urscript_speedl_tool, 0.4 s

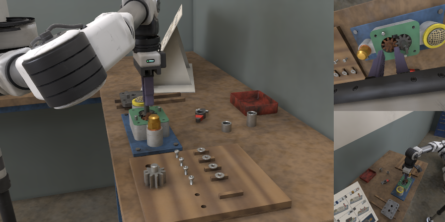R -55 281 819, 0 100 0, -23 0 97, 22. Base. Camera 383, -1 36 93, 100 3 0

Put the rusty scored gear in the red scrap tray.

speedl(in_tool([-0.001, 0.001, 0.057, 0.00, 0.00, 0.00]), a=5)
rq_move(205)
set_base([0.000, 0.000, 0.000])
